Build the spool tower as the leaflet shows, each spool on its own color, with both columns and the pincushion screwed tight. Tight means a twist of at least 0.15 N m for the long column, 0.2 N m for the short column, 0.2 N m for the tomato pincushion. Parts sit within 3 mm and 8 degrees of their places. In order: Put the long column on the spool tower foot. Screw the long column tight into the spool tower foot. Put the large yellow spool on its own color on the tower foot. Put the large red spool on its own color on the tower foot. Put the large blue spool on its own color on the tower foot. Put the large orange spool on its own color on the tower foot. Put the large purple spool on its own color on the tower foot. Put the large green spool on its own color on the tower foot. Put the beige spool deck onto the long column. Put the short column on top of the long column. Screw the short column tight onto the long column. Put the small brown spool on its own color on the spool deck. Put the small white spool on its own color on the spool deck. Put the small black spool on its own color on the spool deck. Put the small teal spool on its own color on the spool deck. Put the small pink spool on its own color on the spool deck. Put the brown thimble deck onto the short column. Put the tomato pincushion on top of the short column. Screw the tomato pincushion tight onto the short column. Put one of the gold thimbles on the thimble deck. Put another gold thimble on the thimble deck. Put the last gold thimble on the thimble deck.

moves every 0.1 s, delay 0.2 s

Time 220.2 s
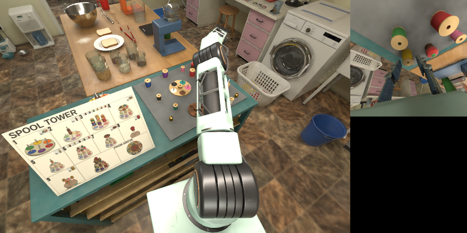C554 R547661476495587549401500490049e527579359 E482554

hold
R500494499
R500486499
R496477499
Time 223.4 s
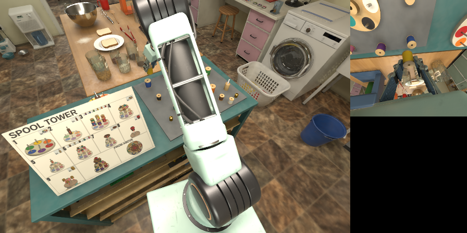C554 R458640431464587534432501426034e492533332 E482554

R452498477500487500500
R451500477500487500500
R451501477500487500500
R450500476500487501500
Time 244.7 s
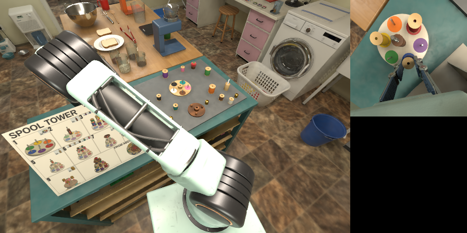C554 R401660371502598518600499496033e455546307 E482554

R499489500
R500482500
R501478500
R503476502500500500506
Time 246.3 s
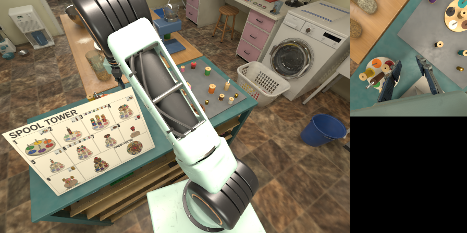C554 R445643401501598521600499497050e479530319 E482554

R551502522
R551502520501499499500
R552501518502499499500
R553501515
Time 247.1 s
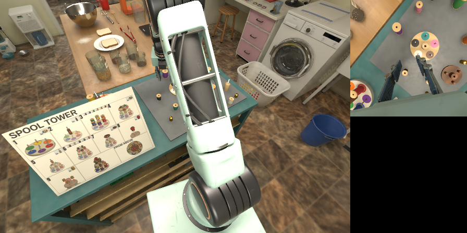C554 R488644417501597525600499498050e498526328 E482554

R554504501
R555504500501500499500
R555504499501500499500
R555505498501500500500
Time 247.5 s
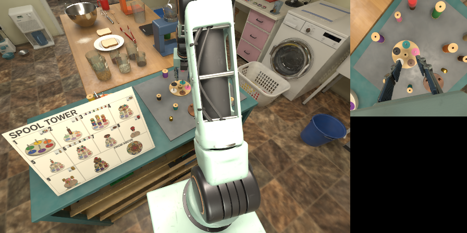C554 R512646419501596527600499498050e511525331 E482554

R554504499
R554505499501500500500
R549506500
R543507500
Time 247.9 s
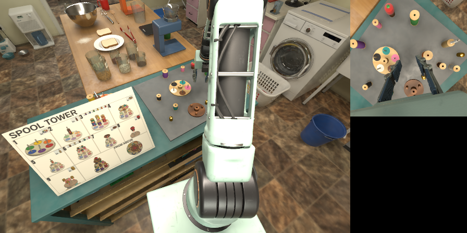C554 R536648419501596529600499498050e524525332 E482554

R529510500
R514511500
R504507500
R501502500
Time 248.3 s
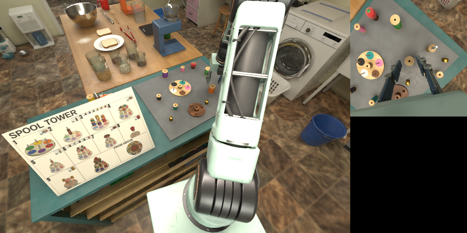C554 R551652419501596529600500498050e536527334 E482554

hold
hold
R498510500
R497519500
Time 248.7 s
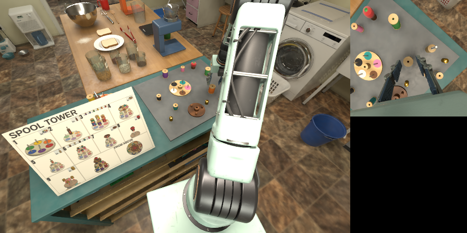C554 R552653419501596529600499498050e537528335 E482554

R497522500
R499518500501500500477
R499512499
R500505499500500500500
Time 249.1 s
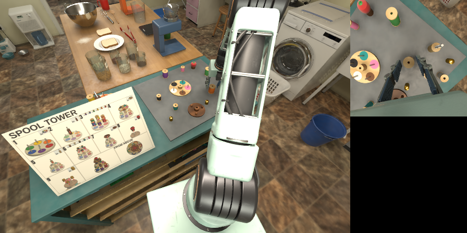C554 R551660419501596529600499498050e537531337 E482554

hold
R500499500
R499493500
R498485500
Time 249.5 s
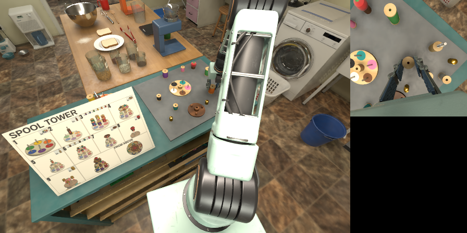C554 R551663419501595530600499498034e538533339 E482554

R494479501
R489478501
R487483502500499500500
R487490502
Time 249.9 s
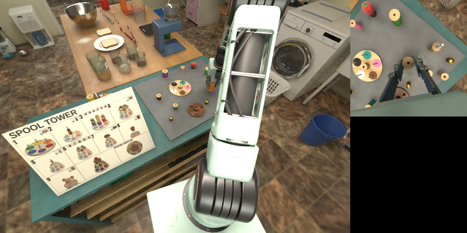C554 R548654420501595530600499498034e535528335 E482554

R493495502
R497498501
hold
hold
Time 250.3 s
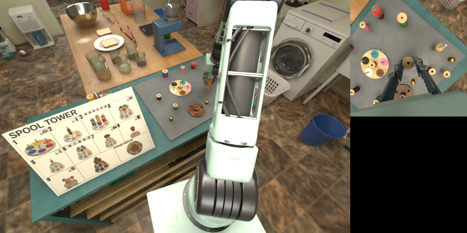C554 R545652420501595530600499499034e532527334 E482554

R488496501500499500500
R474492502500497500500
R460491503500496499500
R451493504500494500500
R449495503500493500500e474499499
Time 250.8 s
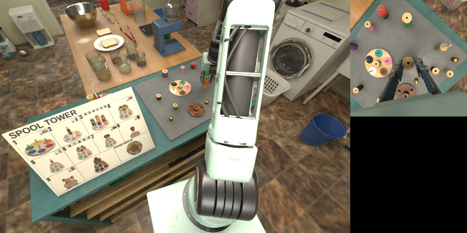C554 R540650420500595530600500501034e530526334 E482554

R449496503500492500500
R449497503500491500500
R451499503500491500500
R450499503500491501500
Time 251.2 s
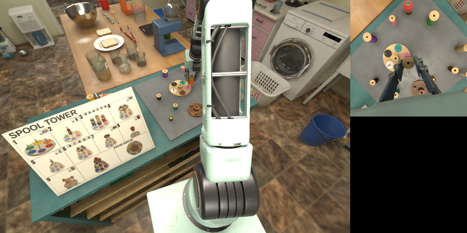C554 R518647421498595530599499512034e519525333 E482554

R448497502500491501500
R448497500500491500500
R448497499500491500500
R448498498500491501500
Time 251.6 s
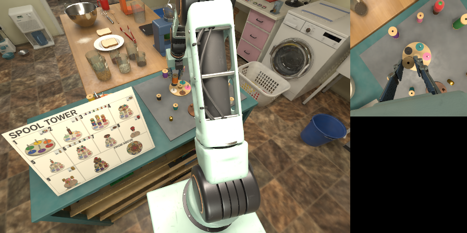C554 R492646422493596529596499527034e508527333 E482554

R449498496500491501500
R448498495501491500500
R449499494501491500500
R450499492500491500500
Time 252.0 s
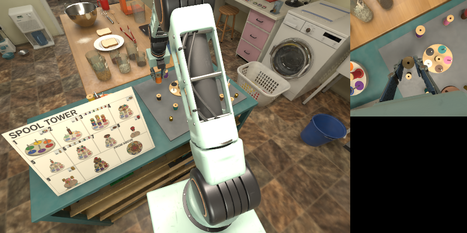C554 R469645420489596527592500540034e499530332 E482554

R450498491500491501500
R450498490500491501500
R451498489500491500500
R452498488501491500500
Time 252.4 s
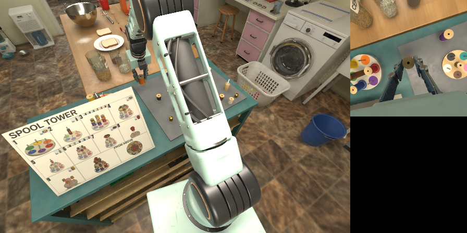C554 R450645417486595526586499550034e493532332 E482554

R451498486501491501500
R450498486500492501500
R450499486500493500500
R451500487500495500500
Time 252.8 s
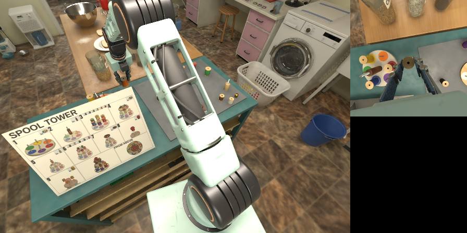C554 R426644410481595524578499563034e482538330 E482554

R452501487500496501500
R462505491
R473509494
R487511498
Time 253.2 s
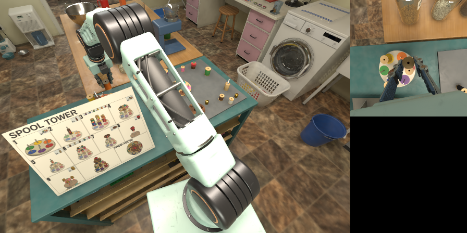C554 R407644405480596522573499568034e474543329 E482554

R496510500
R500506500500499500500
R500502500
hold
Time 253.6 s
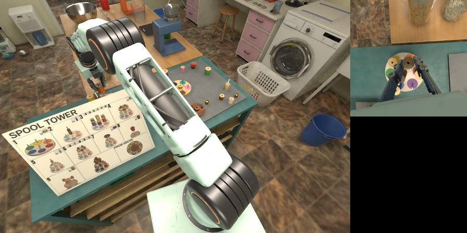C554 R400649403480595522573500569034e470549329 E482554

hold
R500502501
R500505501
R500508501
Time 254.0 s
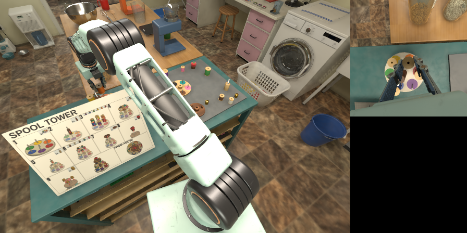C554 R399649403480595522572499569034e470549329 E482554

R499510500
R499514500
R499518500
R500518500
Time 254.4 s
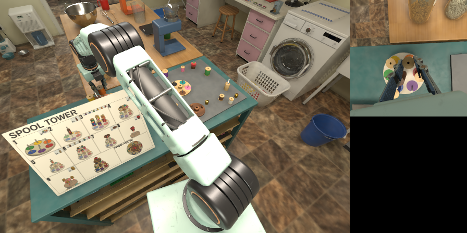C554 R399653403480595522572499569034e469551329 E482554

R500515500
R500509500
hold
hold
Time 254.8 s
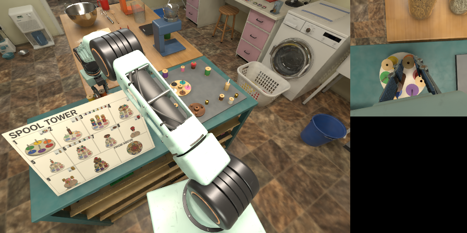C554 R399660403480595522572499569034e468555331 E482554

R500500500500500500515
R500498500500500500509
R500492500
R500484500
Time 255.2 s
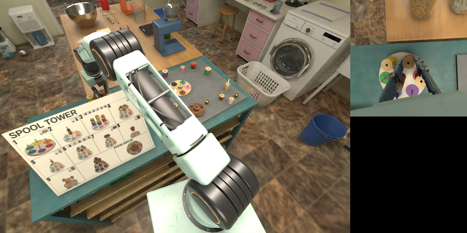C554 R399660403480595522572499569043e468555331 E482554

R500479500
R502477501
R511479506500501500500
R522483512500502500506
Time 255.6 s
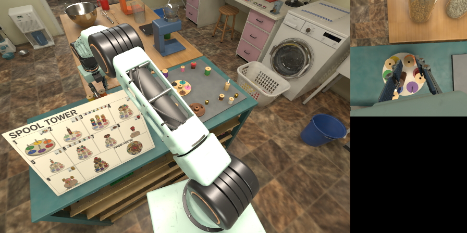C554 R399651403480595522572499569043e470551329 E482554

R534489518500504499500
R540494522500506500500
R544499524499508500500
R545500525499510500500
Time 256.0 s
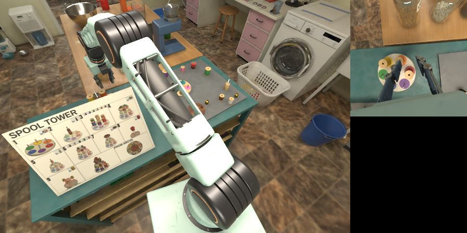C554 R410646410481595523575499566049e474546331 E482554

R545501525500510500500
R545501525500509500500
R545501526500509499500
R546501527500510499500
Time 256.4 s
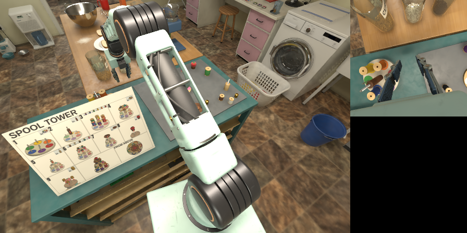C554 R430646421484595525584500554049e483544335 E482554

R545501526500510500500
R544501524500509500500
R544503525501509500500
R544504525501510500500
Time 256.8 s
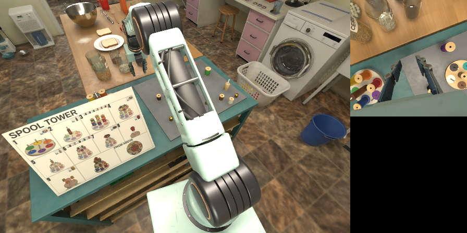C554 R450647433488596527591500542049e490545340 E482554

R545503525500509500500
R545503525500508499500
R542506524500506499500
R535508521500504500500
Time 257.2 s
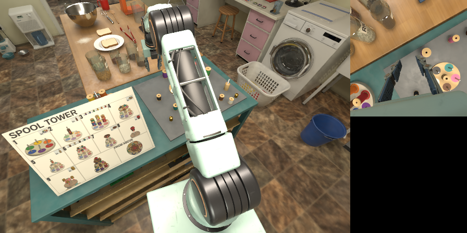C554 R469648444492596528596500529049e497548345 E482554

R521510513
R509511506
R502508502
hold
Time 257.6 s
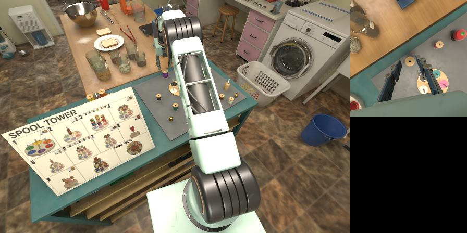C554 R482652452493596528597500524049e503556351 E482554

hold
hold
R500509499
R499519498
R499522498
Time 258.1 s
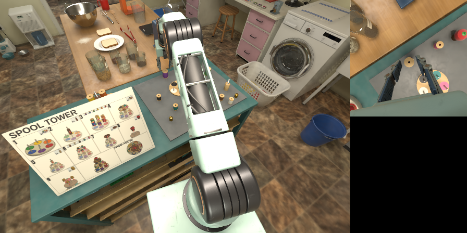C554 R482653452494596529597499524049e504557351 E482554

R499519498500501500477
R500511500
R500505500
hold
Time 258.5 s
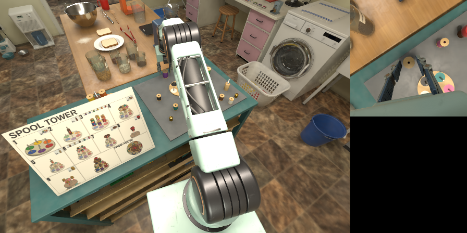C554 R482661452494596529597499523048e503560352 E482554

R500499500
R500493500
R499486499
R495483493
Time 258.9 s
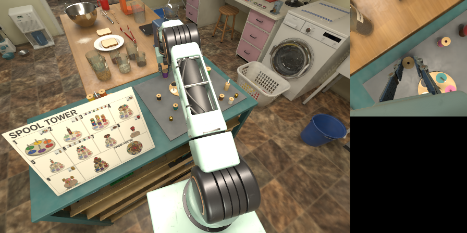C554 R482662452494596529597499523035e503561352 E482554

R490483489
R488487488500501500500
R489493490500502500500
R493497494
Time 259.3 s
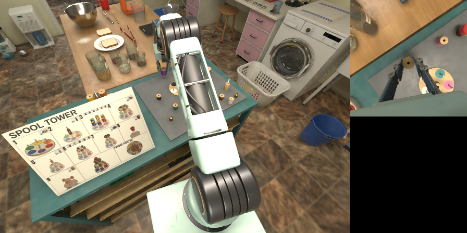C554 R480656449494595529597499523035e502555350 E482554

hold
R500500500499500500500
hold
hold
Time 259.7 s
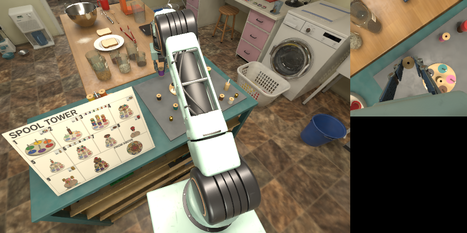C554 R477654446494595530598499521035e500551348 E482554

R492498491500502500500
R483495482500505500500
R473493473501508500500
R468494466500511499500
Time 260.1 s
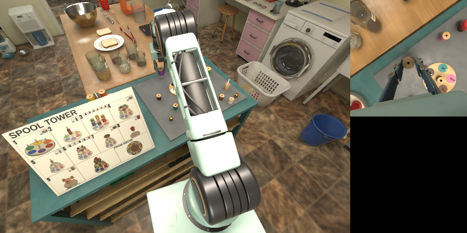C554 R475654444494596529598500520035e499551347 E482554

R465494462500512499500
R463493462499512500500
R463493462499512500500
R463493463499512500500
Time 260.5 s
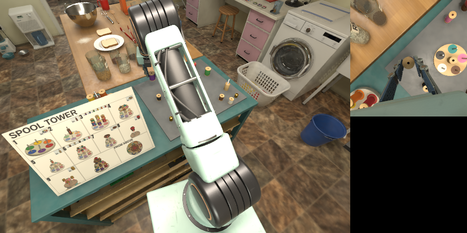C554 R461650428500595530600499503036e485540333 E482554

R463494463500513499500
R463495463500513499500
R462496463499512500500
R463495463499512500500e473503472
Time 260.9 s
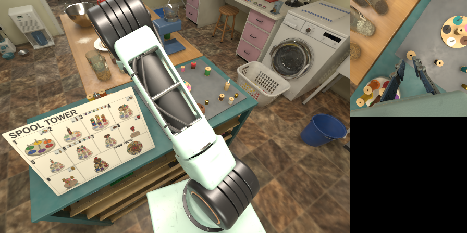C554 R445647412505595530599499484026e472537320 E482554

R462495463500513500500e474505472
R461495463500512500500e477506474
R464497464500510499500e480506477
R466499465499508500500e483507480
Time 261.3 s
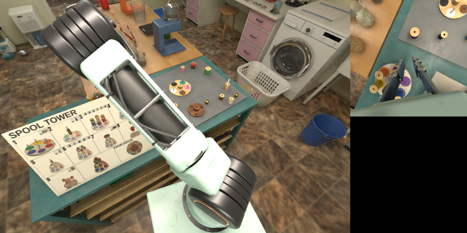C554 R430645397510595528595500468026e464538311 E482554

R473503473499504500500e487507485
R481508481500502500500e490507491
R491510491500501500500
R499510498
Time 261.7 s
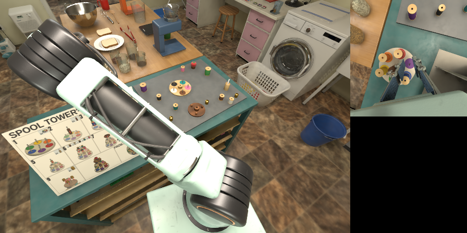C554 R416645382514595526590499457026e456541302 E482554

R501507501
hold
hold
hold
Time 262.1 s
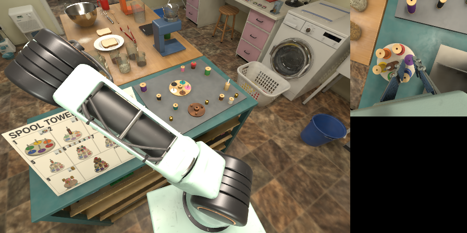C554 R414649380514595526590499456026e454543301 E482554

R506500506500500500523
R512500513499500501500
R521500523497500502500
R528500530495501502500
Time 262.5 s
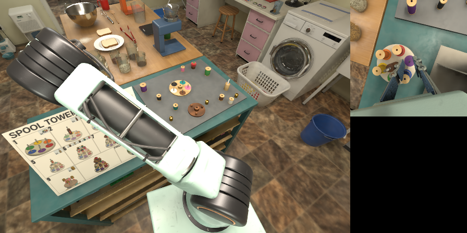C554 R416649382514595526590499456033e455543302 E482554

R534499534493501503500
R535499535492500504500
R536499537492501505500
R533501535492501505500
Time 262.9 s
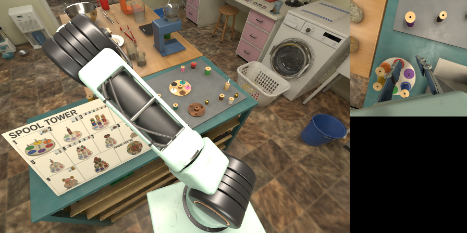C554 R428649395511598518590499455049e462542313 E482554

R533501536492501505500
R533502537493501505500
R531504534495501503500
R526507528496500502500
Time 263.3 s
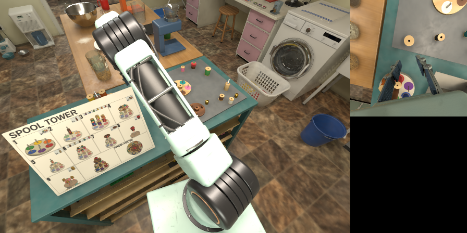C554 R443649411504600505589499454049e473548331 E482554

R516510517
R508511508500500501500
R501507502
hold
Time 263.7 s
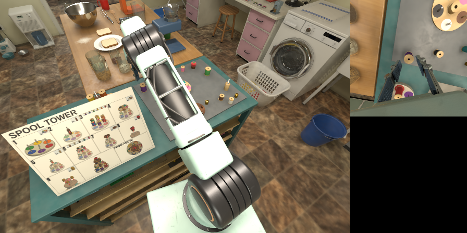C554 R452652422501600500589499454049e481559342 E482554

hold
hold
R500509497
R500519496
R500522497
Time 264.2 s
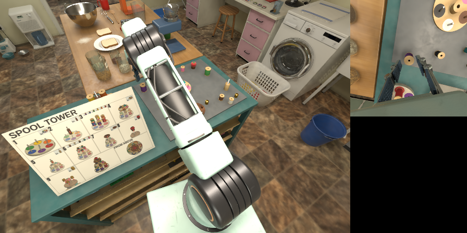C554 R452654422501600500589500454049e482559343 E482554

R500519499500500500477
R500512500
R500505500
hold
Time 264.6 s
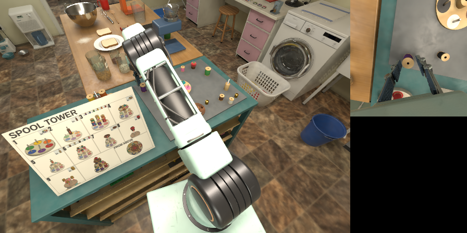C554 R452662421501600500589499454048e481562343 E482554

R500499499
R499493499
R498485499
R495478496
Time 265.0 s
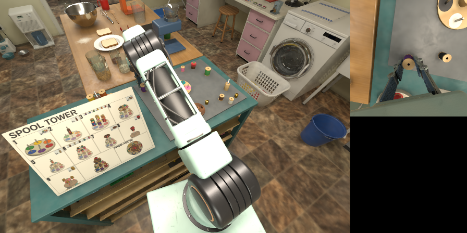C554 R452663421501600500589500454034e481562343 E482554

R492477492
R490481490
R491488491
R495495495
